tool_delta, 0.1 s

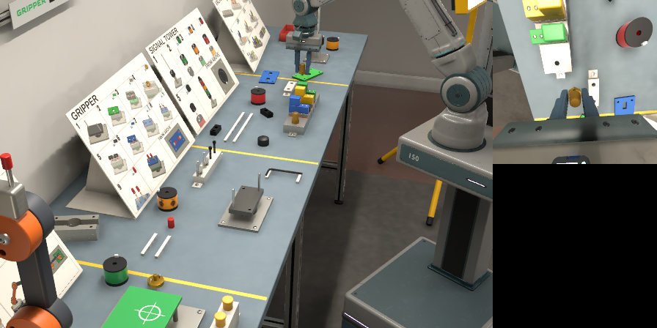R 188 803 2013, 0 100 0, -96 0 27, 24. Base. Camera 899, 0 50 86, 100 0 0

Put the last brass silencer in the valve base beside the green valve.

R525483501501500446476 B500500500
